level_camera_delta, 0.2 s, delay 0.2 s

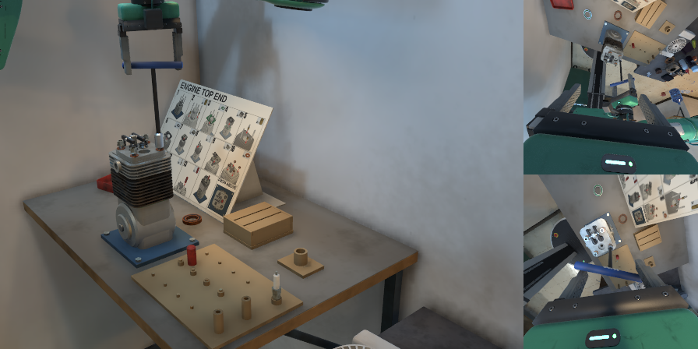R -220 217 1123, 0 100 0, 92 0 40, 90. L -169 51 1317, -28 83 -48, 79 -9 -61, 110. Base. Camera 610, 0 38 93, 100 1 0

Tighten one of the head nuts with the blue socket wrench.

R500501500499587500428 L500500500 B500500500
